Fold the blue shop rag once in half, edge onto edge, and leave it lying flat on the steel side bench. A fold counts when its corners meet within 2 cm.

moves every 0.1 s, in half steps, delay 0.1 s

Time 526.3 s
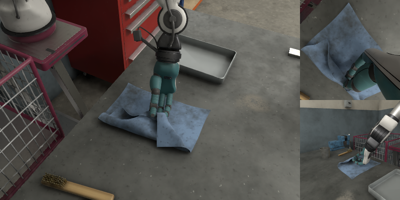C549 R502635355483531406505595530000t517538625i522551626m504553626r487547621e481521449

hold
hold
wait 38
R498496501497496500500
R501492504493488501500
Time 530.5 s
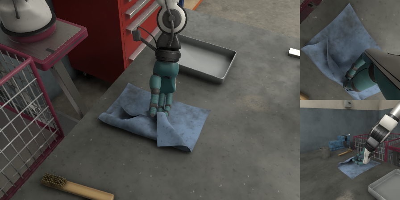C549 R502635355484531406506595531000t517538625i522551626m504553626r487547621e480521449

R503490508490480500500
R505488509487474500500
R505486509484472500500
R506486511484472500500
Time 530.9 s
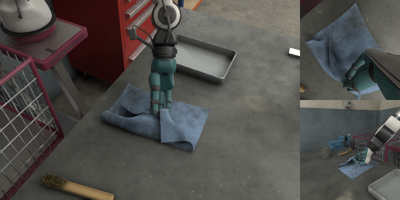C549 R504633356498524403501597524000t517539625i522551626m504553626r487547621e481523457

R505488509484474500500
R502488509487476500500
R501490507490482500500
R501490504492486499500
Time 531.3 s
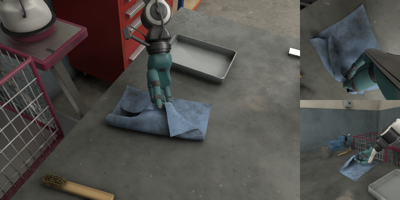C549 R505630358515514402498599514000t518539625i522551626m504553626r487547621e482529470

R501494502494492499500
hold
hold
hold
